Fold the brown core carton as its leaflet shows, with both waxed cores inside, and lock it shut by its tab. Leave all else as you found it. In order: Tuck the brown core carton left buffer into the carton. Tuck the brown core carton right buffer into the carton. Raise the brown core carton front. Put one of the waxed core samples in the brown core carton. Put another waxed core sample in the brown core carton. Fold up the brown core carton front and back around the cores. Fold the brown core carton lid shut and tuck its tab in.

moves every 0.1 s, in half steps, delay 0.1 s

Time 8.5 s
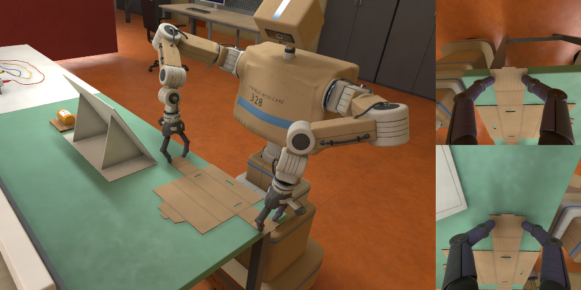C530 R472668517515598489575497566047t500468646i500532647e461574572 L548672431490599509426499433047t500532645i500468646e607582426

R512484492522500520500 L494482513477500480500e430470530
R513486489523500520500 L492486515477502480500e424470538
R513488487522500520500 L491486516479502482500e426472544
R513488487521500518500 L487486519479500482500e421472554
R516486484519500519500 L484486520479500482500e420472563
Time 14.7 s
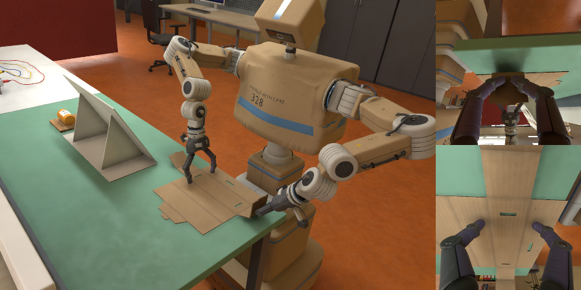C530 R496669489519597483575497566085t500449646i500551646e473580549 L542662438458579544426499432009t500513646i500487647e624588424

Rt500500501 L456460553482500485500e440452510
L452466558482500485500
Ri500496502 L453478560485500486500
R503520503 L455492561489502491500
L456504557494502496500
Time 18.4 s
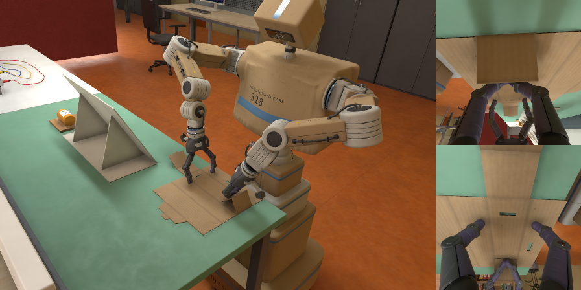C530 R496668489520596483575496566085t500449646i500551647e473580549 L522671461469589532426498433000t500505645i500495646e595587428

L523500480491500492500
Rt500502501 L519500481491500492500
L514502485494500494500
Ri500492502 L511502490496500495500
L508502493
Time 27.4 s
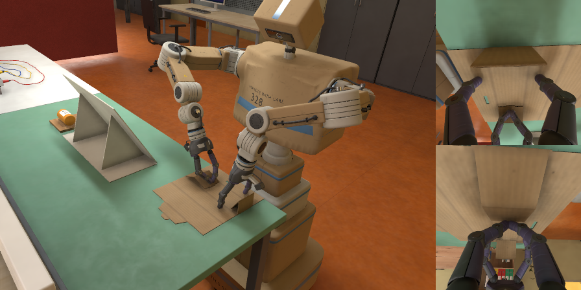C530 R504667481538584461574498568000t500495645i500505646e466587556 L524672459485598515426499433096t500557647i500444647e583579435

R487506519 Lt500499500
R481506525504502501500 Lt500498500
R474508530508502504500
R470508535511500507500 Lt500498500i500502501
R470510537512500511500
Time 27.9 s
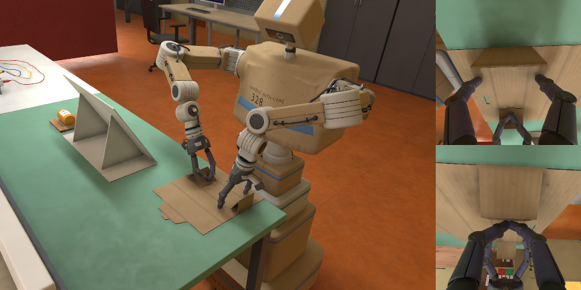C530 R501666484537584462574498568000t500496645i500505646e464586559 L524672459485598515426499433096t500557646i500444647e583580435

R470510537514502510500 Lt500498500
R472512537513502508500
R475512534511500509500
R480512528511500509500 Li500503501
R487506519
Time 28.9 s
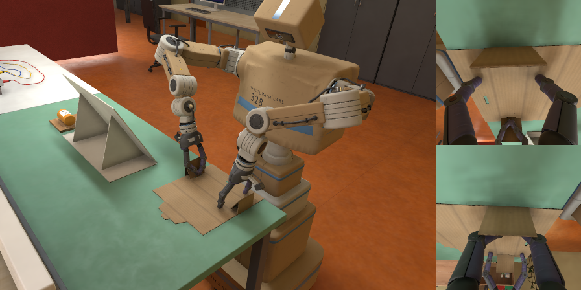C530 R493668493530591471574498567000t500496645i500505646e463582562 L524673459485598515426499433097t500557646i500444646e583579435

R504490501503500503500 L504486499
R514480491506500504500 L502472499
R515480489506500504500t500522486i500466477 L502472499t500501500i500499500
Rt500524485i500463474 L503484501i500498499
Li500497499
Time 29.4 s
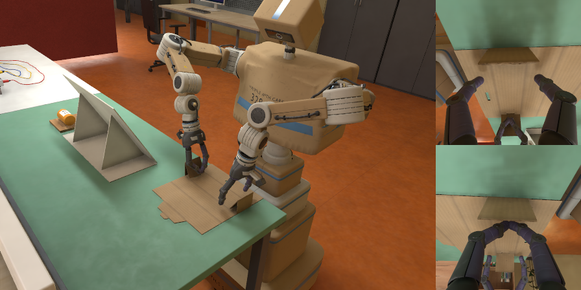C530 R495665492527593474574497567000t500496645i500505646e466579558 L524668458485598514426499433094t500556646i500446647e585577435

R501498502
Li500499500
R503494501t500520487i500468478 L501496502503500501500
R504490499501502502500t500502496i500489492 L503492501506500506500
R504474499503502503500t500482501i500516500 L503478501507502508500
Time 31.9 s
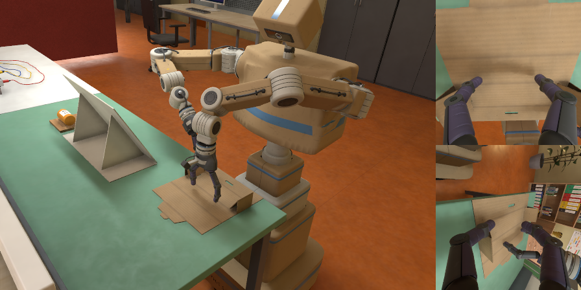C530 R501657507549560437539420455047t500468646i500532646e451602598 L500671466499600501433499574096t500556646i500444647e555580466

L503504501e496512501
hold
hold
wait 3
R504496499 L508498497
hold
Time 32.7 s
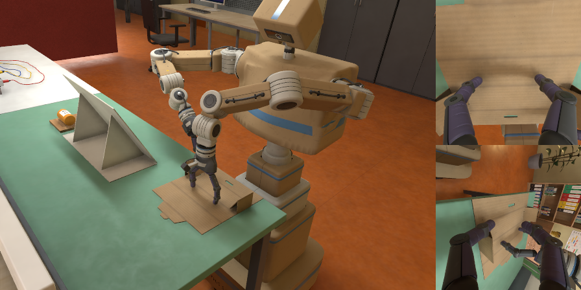C530 R501657507550560437539420455047t500468646i500532646e451603598 L500671466499600501433499574096t500556646i500444647e555581466

R504496499
hold
hold
R502498499 L504502499500502500500
R501498497 L504508499
R501500496 L504512499
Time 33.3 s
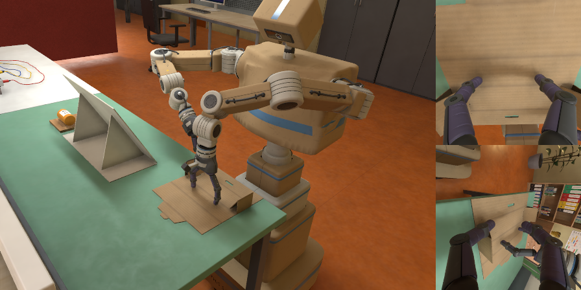C530 R501657507550560437539420455047t500468646i500532646e451603597 L501672466499600501434499575096t500556646i500444647e555581466

R498500494500502500500 L504512499
R495498491 L504514499
R492496488
R489490487
R487484487
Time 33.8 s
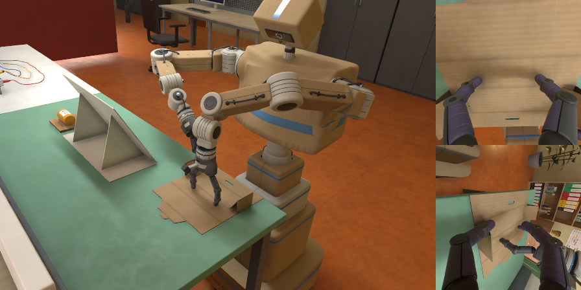C530 R499657505549560437539420455047t500468646i500532646e451603596 L500673466499600500434499575096t500556646i500444646e555582466

R484478484
R483474480500500500500 L504514499i500500501
R475470475 Li500500502
R466468469
R461472465
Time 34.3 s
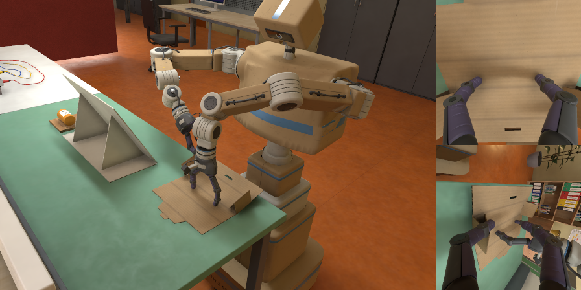C530 R495652501550560437538420454047t500468646i500532646e451600593 L500673466499600500433499575096t500557646i500444646e555582466

R460478463t500498501 Lt500500501
R459486461 L504514501503502501500
R460494463t500496501 Li500500501
R464504468
R465508472
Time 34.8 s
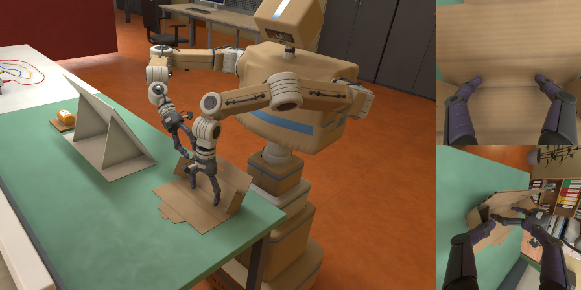C530 R484647491550560437538420454046t500469646i500532646e452597586 L500673466499600500433499575096t500557646i500444647e555582466

R473508477t500496501
R485506486
R508498504e500494506
R530488521t500496500
R546482535t500495500
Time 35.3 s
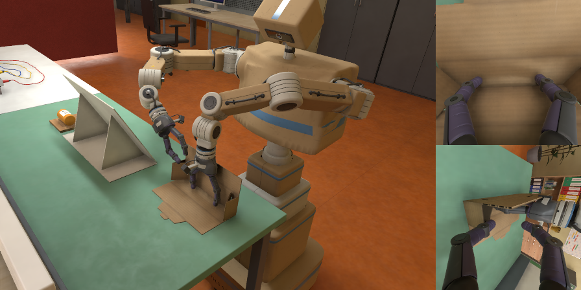C530 R479648487550559437539420455046t500469646i500532646e453596582 L500673466499600500433499575096t500556646i500444647e555582466

R552482542
R546490548
R538498557
R532506559t500501500 Lt500501500
R529514556t500503500
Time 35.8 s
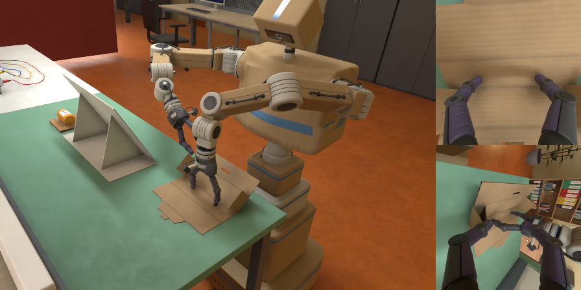C530 R490646499549560436539420454051t500464646i500532646e451596594 L500673466499600500433499575096t500556646i500444647e555582466

R531528555
R534538552t500502500
R536540539e503516528
R539534521
R539520497 Lt500501499
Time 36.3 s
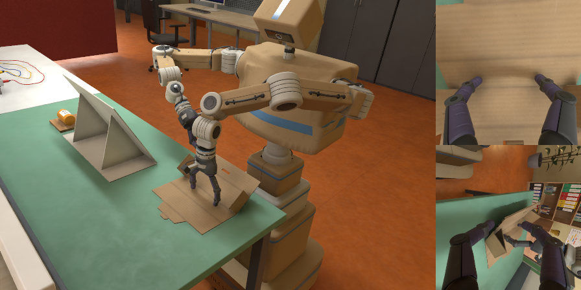C530 R499655514549559436539420455048t500467646i500532646e451602605 L500673466499600500433499575096t500556646i500444647e555582466

R537506479
R529500473
R522498478
R513498487 Lt500500501
hold
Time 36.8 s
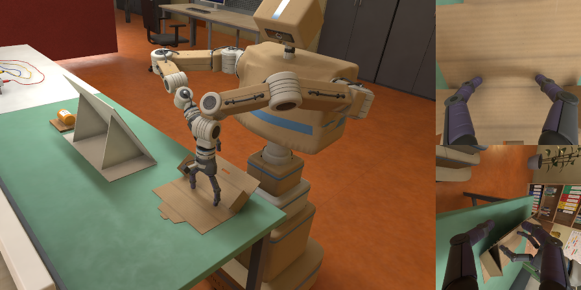C530 R507657509549560437539420455048t500467646i500532646e451604598 L500673466500600500433500575096t500557645i500444647e555582467

Li500501500
hold
L504512501
R502498499 L508502504
L511486507
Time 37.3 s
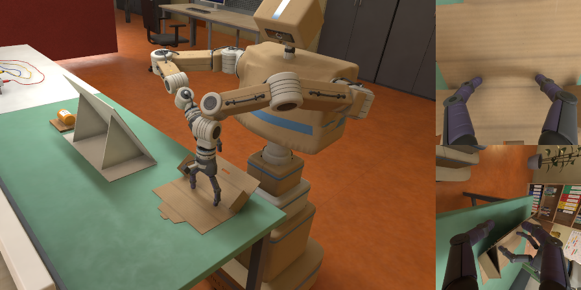C530 R506657509549560437539420455048t500467646i500532646e451604598 L500673466499600500434499575096t500557646i500444646e555582466

R503498501500498500500 L516468511
R505500503 L524454515i500500501
L534460525i500499500
R504502501 L541474533
R504504501 L543488534
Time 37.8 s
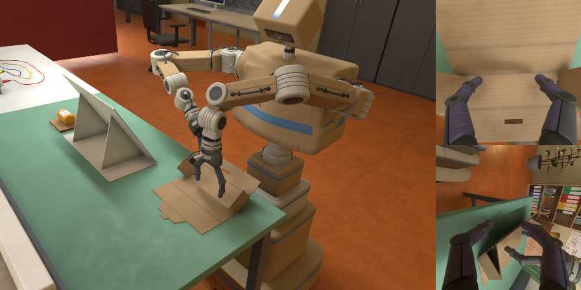C530 R507657509550559437539420455048t500467646i500532646e451604598 L506665471498600501434498575096t500557646i500444647e561573461

R504506501 L538502532
R503510501 L529518524
R503514501 L520528515
R505520503 L512530511
R507524502 L508528506500498500500
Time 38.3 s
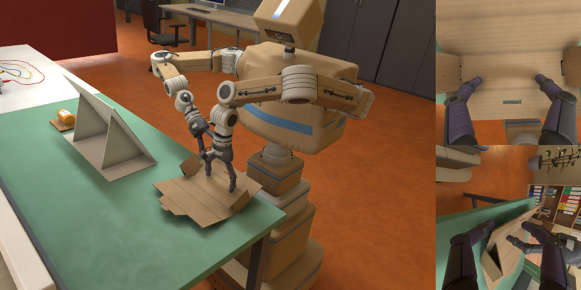C530 R507660510550560437539420455048t500467646i500532646e451606598 L513668477499600501434499575097t500557646i500444647e562574458

R504516501 L508526504
R503506501t500504499 L509526501
R501492497 L509524501i500501501
R498482494t500506499 L506520500i500501501
R492472490t500507499 Lt500499500
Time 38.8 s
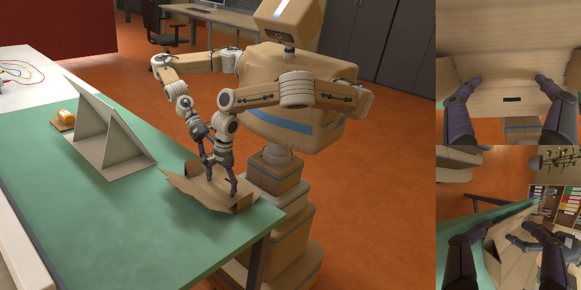C530 R507664510550559437539419455052t500463646i500532646e452608598 L514673478498600500434499575097t500557646i500443646e561577458

R487466485t500508499
R484468484 Li500502501
R483472480t500508499 Li500502502
R483480480t500508499
R485486482 L506516500502500499500
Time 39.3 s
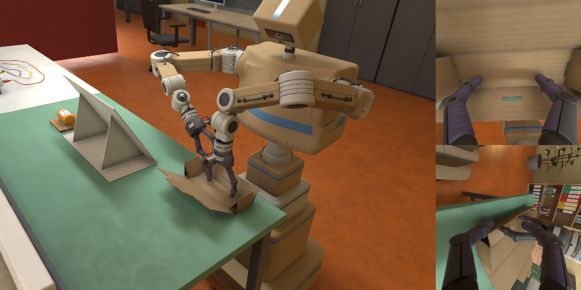C530 R503658506550559437538419455048t500467646i500532646e451604596 L514673478499600500433499575097t500557646i500443646e561577458

R496494493 Lt500499501i500503502
R511504509t500504499
R522518522
R523524530t500501500e501510521 L504512501
R510514535t500499500e500500532 L502496499t500498501
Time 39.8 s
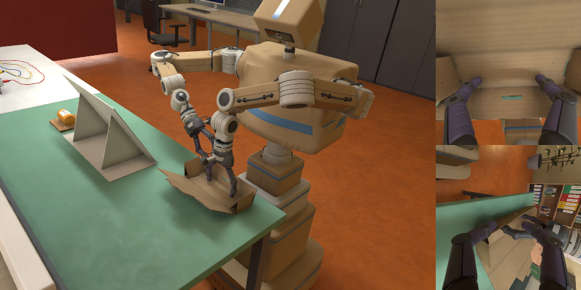C530 R504659508550559437539420455043t500472645i500532646e451606598 L514673478499600500433499575097t500557646i500444646e561577458

R492496540t500498500 L501476497
R486474541506500504500t500497500 L506448494t500499500
R489456535512498511500t500497501 L516428490t500501499i500499499
R500438519521498518500t500497501 L527416487
R506426506527498525500 L535414484500498500500
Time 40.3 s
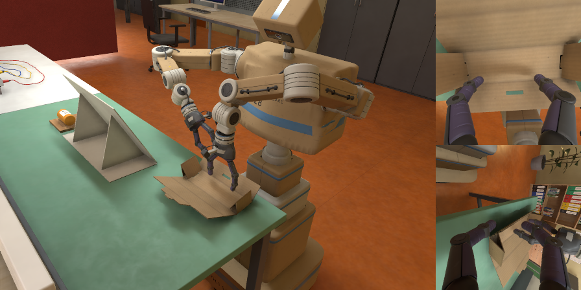C530 R502654518546566440543424451046t500469646i500532646e451596603 L515661476499600501433499575094t500556646i500446647e567568456

R503432501523488530500 L532426487503486501500
R492446503514474535500 L521440495507470502500i500499500
R481466500503458539500 L508458506510454505500
R472480497494444540500e516452465 L499470515511440509500
R469486496492438540500e515458470 L497476516513434508500
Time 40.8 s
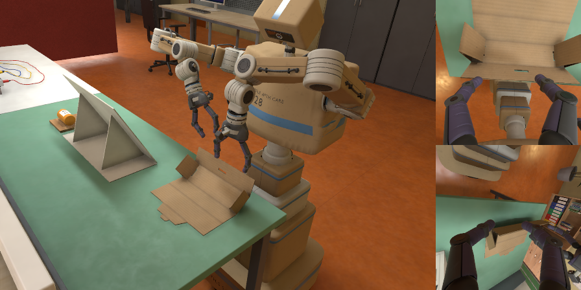C530 R499640518534583456570446454048t500468646i500532646e454580593 L520645474495600504419493559096t500556646i500444647e575562452

R470486499491438541500e517460475 L497476516515432508500
R473484501491438541500 L497476516513432508500e518498485
R471484501491438541500 L496476518514434510500e520490491
R470486499491438541500 L496478518514434510500e515498489
R470486499491438541500 L496478518514432510500e509504489
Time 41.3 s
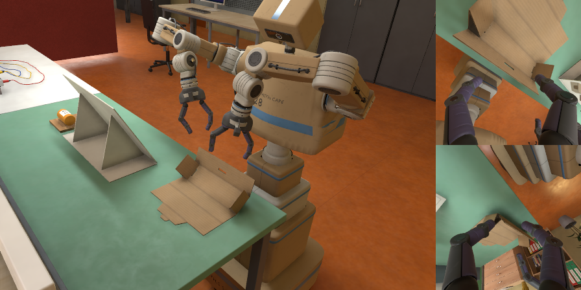C530 R490636516525590465597477509048t500468646i500532646e458569588 L517639478481598509402482498096t500556646i500444647e580561447

R470488499491440541500 L496478518513434508500e504502494
R473490501490440539500 L496480518513436508500e502500499
R477490501492450532500 L495482516511446507500
R482490502493464523500 L496484514508460506500
R490494501496480514500 L498490507506478504500
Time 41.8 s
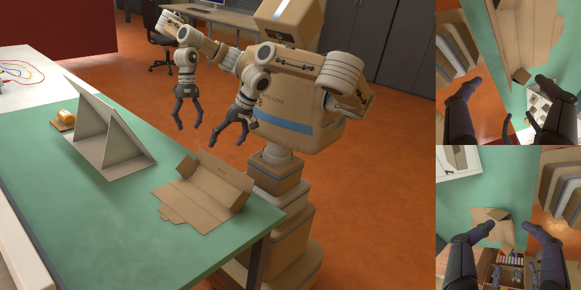C530 R482632515510593466576515563048t500468646i500532646e461563588 L515633481468595505425478438096t500556646i500444647e581561446

hold
hold
hold
hold
B501497500
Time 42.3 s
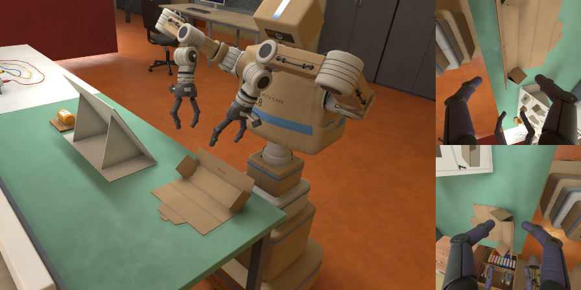C530 R481632515508593465572518567048t500468646i500532646e461563588 L515632481467594504429478433096t500556646i500444647e582561446

R503498501 B502491500
B502483499
B503477499
B504471500
B505464500
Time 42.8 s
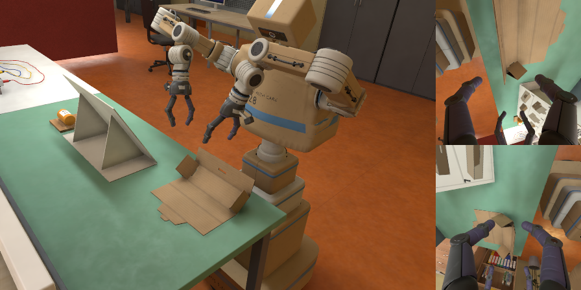C530 R474632520508594466572518567048t500468646i500532646e456563592 L508632486466594504429478434096t500556646i500444647e576561450

L501498504 B506458499
B507452499
B507447499
B507443499
B508439499
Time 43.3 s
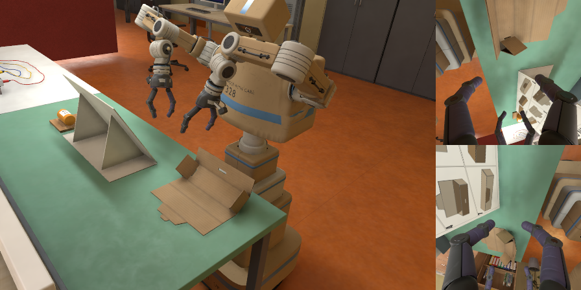C530 R454632537508594466573518566048t500468646i500532646e437563608 L488632503467594505428478434096t500556646i500444647e557561466

B509435499
B510434499
B510432499
B509429499
B509431499
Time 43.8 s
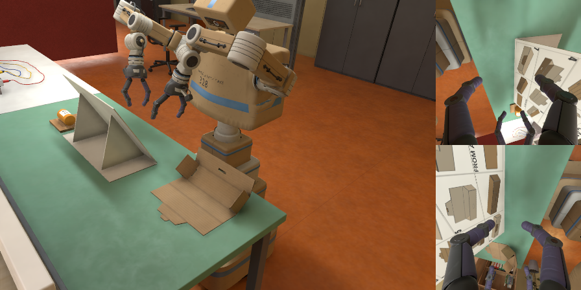C530 R422632563508593465573518566048t500468646i500532646e403563637 L456632530467594505428478434096t500556646i500444647e522561494

B510431499
B510431499
B509430499
B509435499
B509436499
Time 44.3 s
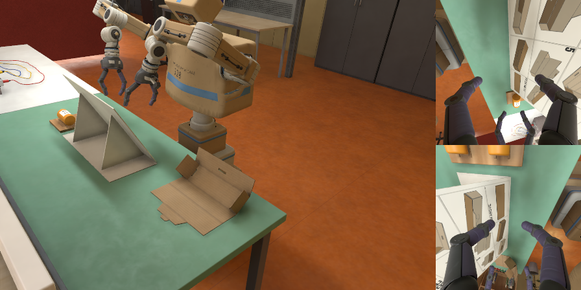C530 R395632586508593465573518566048t500468646i500532646e379563657 L429632552467594505428478434096t500556646i500444647e498561514

B508439499
B507445500
B507449500
B507453499
B506459499
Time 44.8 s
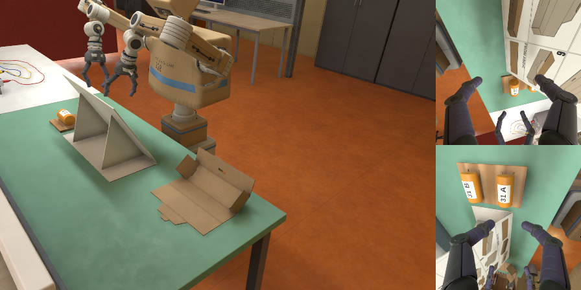C530 R369632608508593465573518566048t500468646i500532646e351563681 L403632574467594505428478435096t500556646i500444647e469561538

B505465500
B504472500
B503478499
B501486499
B501492500
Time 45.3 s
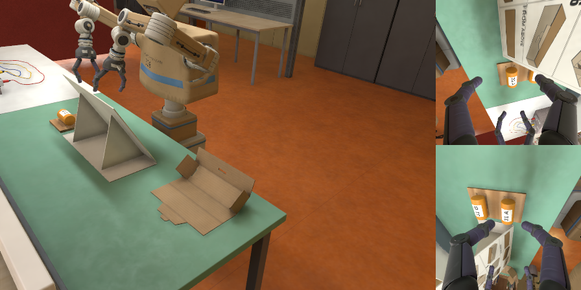C530 R358632617508593465573518565048t500468646i500532646e341563690 L392632583467594505428478435096t500556646i500444647e459561546

hold
hold
hold
hold
R496502493t500494500i500506500 L493502511t500494500i500505500
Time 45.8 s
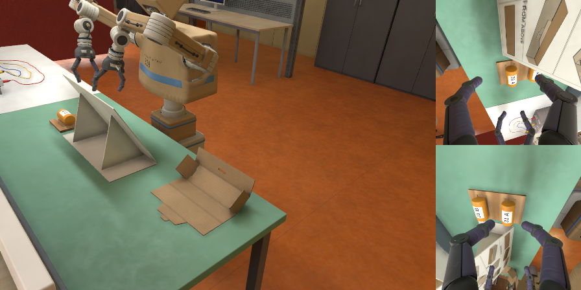C530 R358632618508593465573518566048t500468646i500532646e339563691 L391632584467594505428478435096t500556646i500444647e457561547

R489506479t500488500i500512500 L484506522t500488500i500511500
R478514461500498500500 L467512534i500511500
R471522444 L451518544t500495500i500509500
R463530432498496501500 L441532545t500504500i500503500
R456536426 L442544541501502502500t500503500i500501500
